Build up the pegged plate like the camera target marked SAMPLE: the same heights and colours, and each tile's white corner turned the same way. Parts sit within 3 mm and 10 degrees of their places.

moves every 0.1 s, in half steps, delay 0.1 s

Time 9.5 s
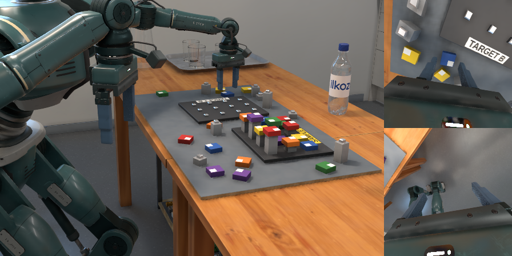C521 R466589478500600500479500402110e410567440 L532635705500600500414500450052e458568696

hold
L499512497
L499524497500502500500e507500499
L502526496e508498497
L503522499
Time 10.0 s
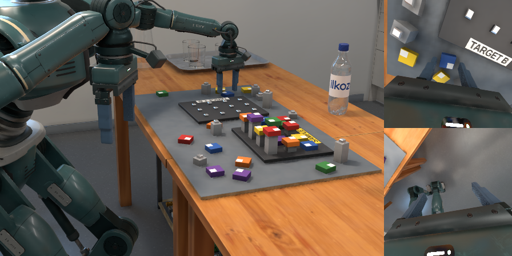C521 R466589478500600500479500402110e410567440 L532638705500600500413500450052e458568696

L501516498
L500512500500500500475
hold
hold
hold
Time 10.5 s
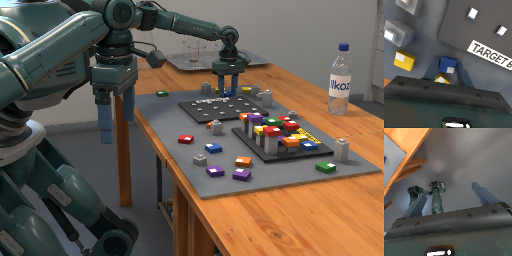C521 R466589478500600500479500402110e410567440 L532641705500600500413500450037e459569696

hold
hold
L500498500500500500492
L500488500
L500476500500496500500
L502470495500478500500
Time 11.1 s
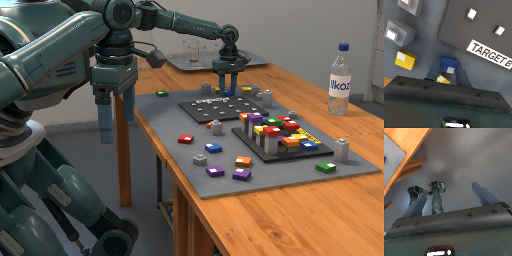C521 R466589478500600500479500402110e410567440 L532640705500600500414500450035e459568696

L505472489500456500500
L507478485500440500500
L506482483500432500500
L507484479500428500500
L507486479500428500500
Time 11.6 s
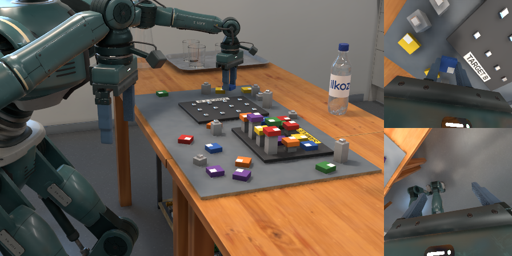C521 R466589478500600500479500402110e410567440 L533633701500600500448500415035e459567696

L510490478500428500500
L510492478500426500500
L508494477500426500500
L507494479500428500500
L507496479499428502500
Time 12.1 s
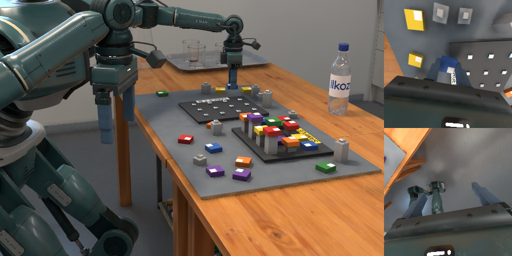C521 R466589478500600500479500402110e410567440 L536631695500600500514500401035e461567695

L508496477499426502500e512492497
L510498478500426500500
L510498478501428498500
L507502479500428500500
L507502479500426500500
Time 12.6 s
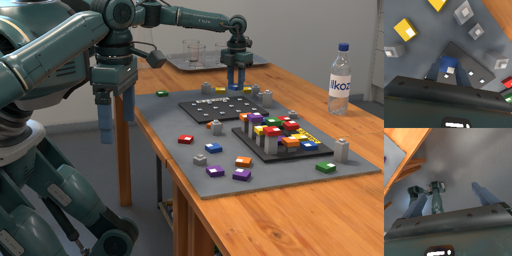C521 R466589478500600500479500402110e410567440 L538630690500600500574500432035e463566693

L507502479500426500500
L507504479500428500500
L508506482500428500500
L508506482500428500500
L507508485500434500500
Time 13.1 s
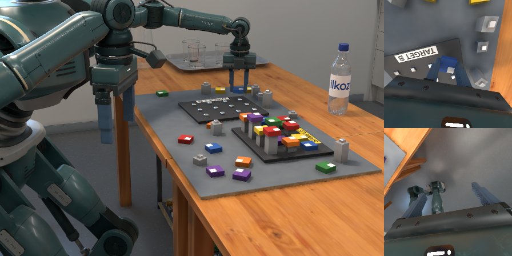C521 R466589478500600500479500402110e410567440 L540631684500600500600500495035e466566692

L505510489500444500500
L502512495500460500500e505494498
L502510496500478500500e503494497
L501504498498490499500
hold
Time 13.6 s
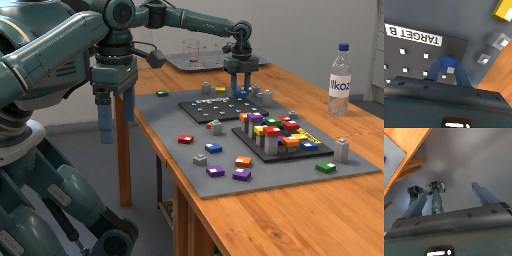C521 R466589478500600500479500402110e410567440 L541634682500600500594500533035e467566690

hold
hold
L499504502
L500508504
L501516503
L500520500
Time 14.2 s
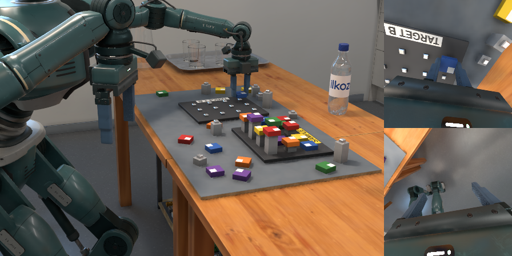C521 R466589478500600500479500402110e410567440 L541635682500600500594500534035e467567691

L500518500
L500512500
L500506500
hold
hold
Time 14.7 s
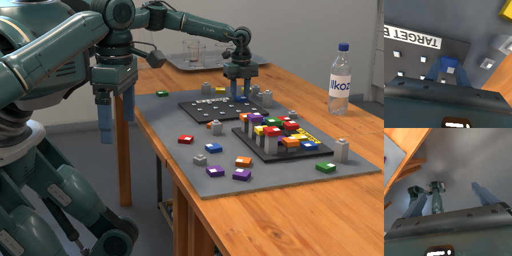C521 R466589478500600500479500402110e410567440 L541638682500600500594500533035e468568690

L500502500500500500514
L500502500500500500508
hold
hold
L500492500
L500482500
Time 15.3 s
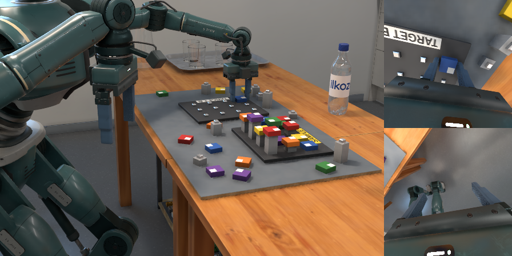C521 R466589478500600500479500402110e410567440 L541639682500600500594500533043e468568690

L498468505500508500500
L494456513500522500500
L490454522500538500509
L485466535502556501500
L483480543500566500500
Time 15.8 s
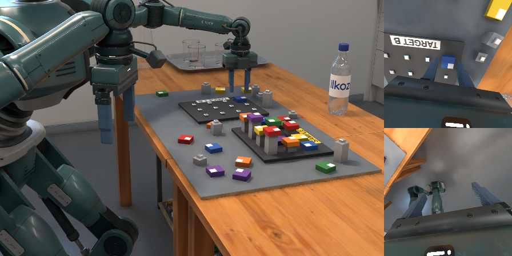C521 R466589478500600500479500402110e410567440 L540630685500600500598500518043e465566692

L481490546500570500500
L481494546500570500500
L481496546500570500500
L481500546500572500500
L481502548502572501500
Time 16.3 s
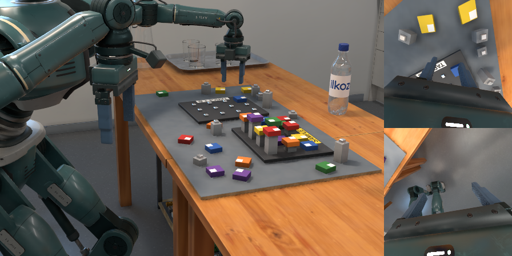C521 R466589478500600500479500402110e410567440 L535626697500600500589500455052e460565695

L481504548500570500500
L481506548500570500500
L481512546501570498500
L482518545501570498500
L482520540500566500500
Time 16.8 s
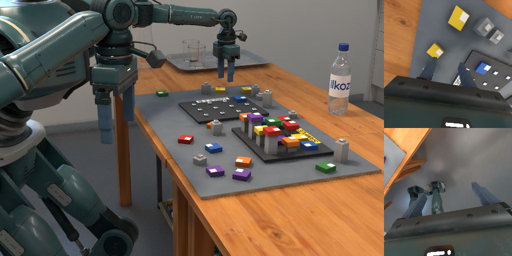C521 R466589478500600500479500402110e410567440 L530628710500600500542500409052e456566698

L488524532500560500500
L492524523500546500500
L495522511500530500500
L498516505500514500500
hold
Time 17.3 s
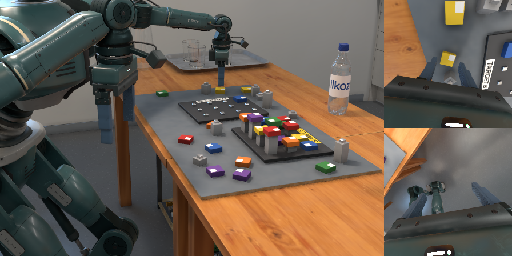C521 R466589478500600500479500402110e410567440 L526634718500600500495500400052e455568698

hold
hold
L499510497500502500500
L500522496
L501528498e505498498
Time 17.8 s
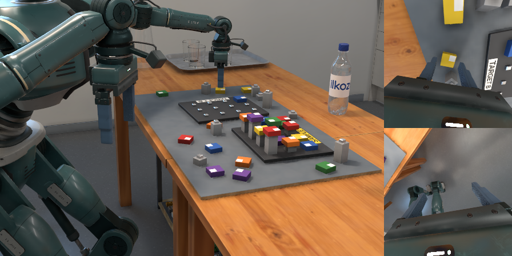C521 R466589478500600500479500402110e410567440 L526636718500600499493500400052e455568698

L500524500
L500516500
L500510500500500500475
L500504500
L500502500
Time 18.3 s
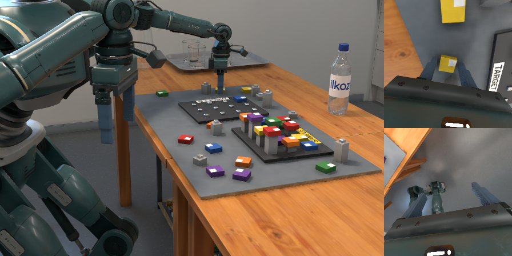C521 R466589478500600500479500402110e410567440 L526641718500600499492500400048e456568698

hold
hold
hold
L500498500
L500488500
L501476498500496500500
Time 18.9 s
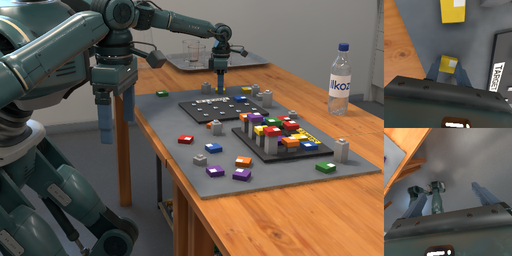C521 R466589478500600500479500402110e410567440 L526641718500600499492499400035e456568698

L501464487500480500500
L500456476502462501500
L501460463502446501500
L502470457500436500500
L501478452500432500500
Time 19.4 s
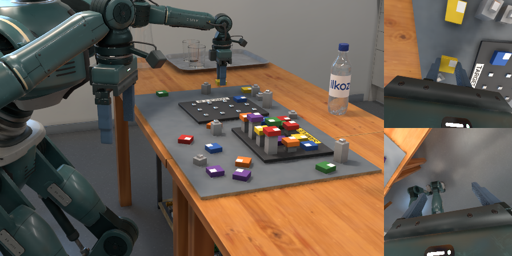C521 R466589478500600500479500402110e410567440 L527631711500600501525500403035e453566699

L501484448500432500500
L502488446500432500500
L502492446498430499500
L502494446498430499500
L502498446499430502500
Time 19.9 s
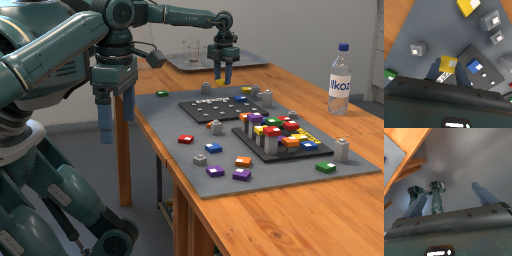C521 R466589478500600500479500402110e410567440 L527628697501600500578500438035e452566700

L504502447499430502500
L503504449500432500500
L502508451500432500500
L501512452500432500500e511496496
L502518461498438499500e511496496
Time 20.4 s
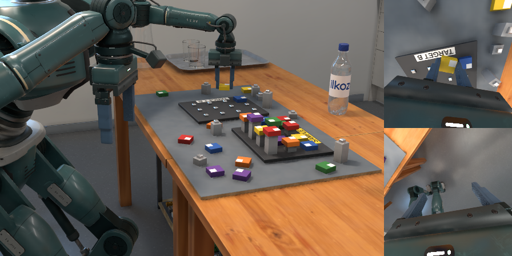C521 R466589478500600500479500402110e410567440 L528629683500600501600500498035e454566698

L500520470498446499500e508500497
L500520480500462500500e505504498
L500516489500480500500e505502498
L501510498500492500500
hold
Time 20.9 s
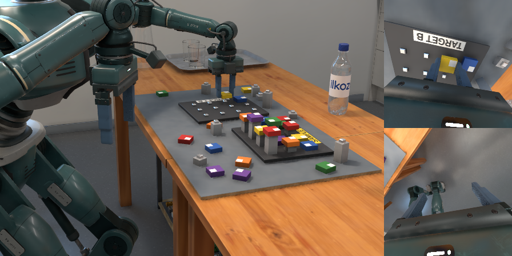C521 R466589478500600500479500402110e410567440 L528634677500600500594500533035e457566697

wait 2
L500502500
L500508500
L500516500
L501522498
L498520499
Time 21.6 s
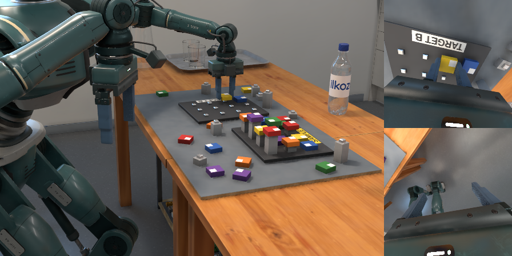C521 R466589478500600500479500402110e410566440 L528636678500600500594500534035e457566697

L498514499
hold
L500502500
hold
hold
L500502500500500500514
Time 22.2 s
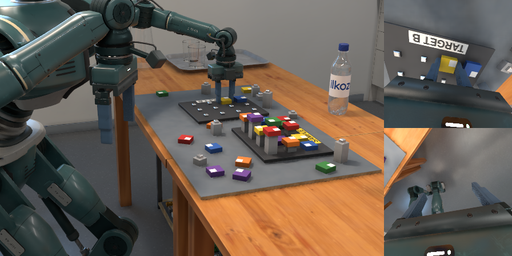C521 R466589478500600500479500402110e410566440 L528638677500600500594500534035e457567697

L500502500500500500508
hold
hold
L500492500
L500480500
L501460487
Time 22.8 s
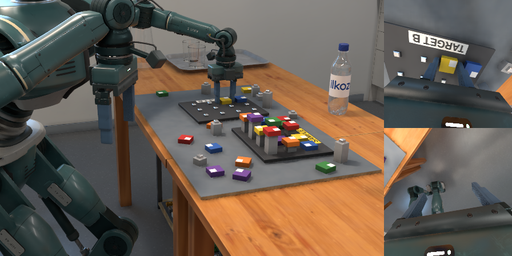C521 R466589478500600500479500402110e410566440 L528638677500600500594500534043e457567697

L501440468500506500500
L502438437500512500509
L504450403500516500500
L504462383499520502500
L503472376499520502500e554486463
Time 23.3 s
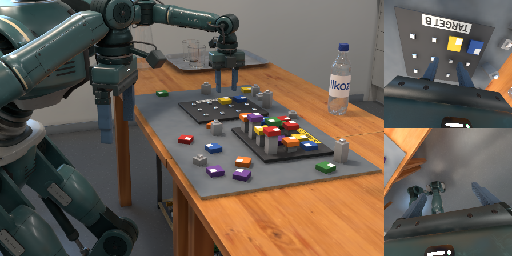C521 R466589478500600500479500402110e410566440 L528625664501600500596499526043e460565695

L502478374500520500500e560480454
L502482374500520500500e560484450
L501486371500518500500
L503490370500518500500
L502494372499518502500
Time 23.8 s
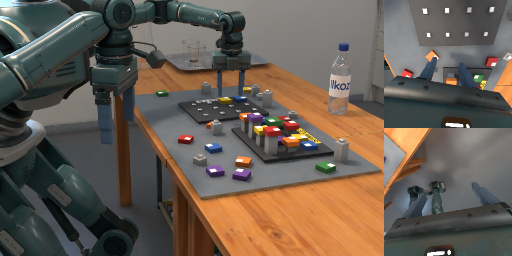C521 R466589478500600500479500402110e410567440 L529619630500600501600500508052e476561683

L502498372497518501500
L503500370498520499500
L503502370498520499500
L501506369500518500500
L501508371500518500500e534498390
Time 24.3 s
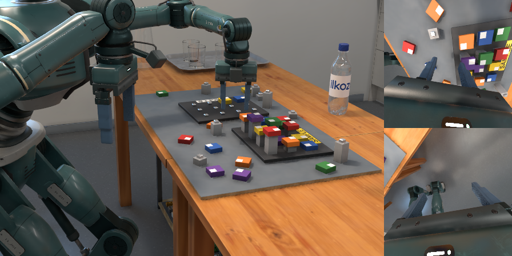C521 R466589478500600500479500402110e410567440 L530618594500600500599500490052e492561659

L501512371498520499500
L502514372499520497500
L502522374499520497500
L501528376498520499500
L501538389498520499500
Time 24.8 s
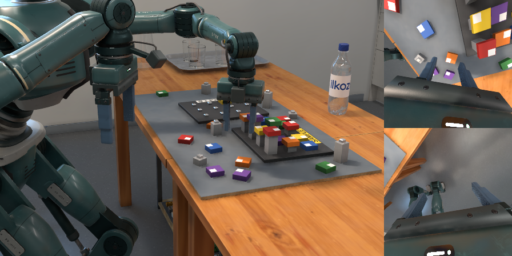C521 R466589478500600500479500402110e410567440 L530622559500600501596500472052e498563626

L503548409498520499500
L505548439501516498500
L504540471
L503528493
L504512502498500499500
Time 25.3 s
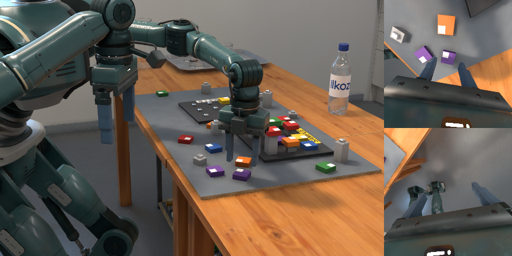C521 R466589478500600500479500402110e410567440 L530633537500600501591501458052e493570602

hold
hold
hold
L499512502
L498524504
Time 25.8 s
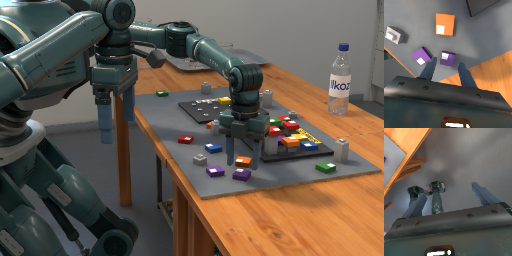C521 R466589478500600500479500402110e410567440 L531635538500600500591500458052e493571602

L498528504
L501524503
L500518500
L500512500500500500475
hold
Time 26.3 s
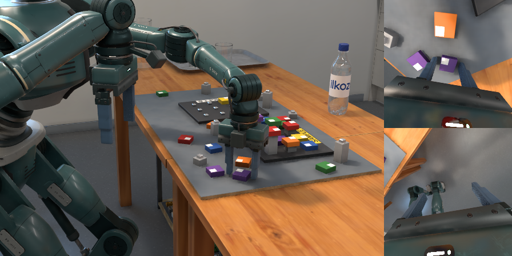C521 R466589478500600500479500402110e410567440 L530641538500600500591500458052e493574602

L500502500
hold
hold
hold
L500498500500500500492
L500486500
